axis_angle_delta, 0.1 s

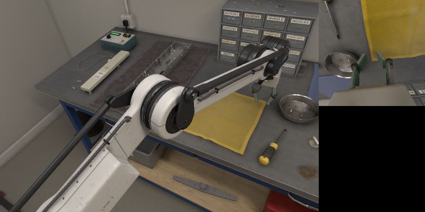R 927 -264 973, 8 -2 -100, 3 100 -2, 32. Camera 136 -323 1671, 58 43 -69, 50 -86 -11

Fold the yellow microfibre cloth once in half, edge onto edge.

position: 3.2 0.0 -0.2; rotation: -0.18 -0.98 0.00 1.5
